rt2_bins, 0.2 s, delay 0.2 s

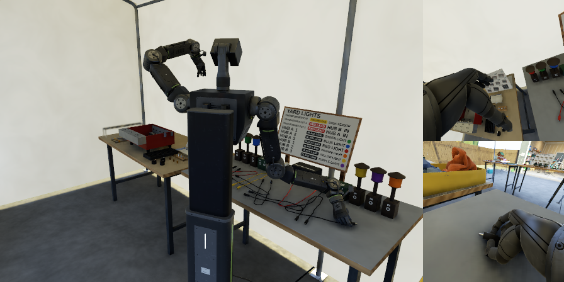R 103 -622 822, -5 -57 -82, -100 9 0, 3, tips 14 26 91, 17 46 93, 6 38 52, -8 36 47, -18 35 43. L 480 305 1465, 0 0 -100, -100 0 0, 81, tips 13 10 103, 18 -89 104, 3 -90 105, -11 -90 102, -24 -88 86. Base. Camera -1211 -461 1570, 89 37 -28, 38 -92 0

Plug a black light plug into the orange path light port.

0 132 120 136 129 130 143 255 128 128 128 128 128 128 128 128 128 128 128 128 128 128 128 128 128 128 128 128 128 0 128 128 128 128 128 128 128 128 128 128 128 128 128 128 128 128 128 128
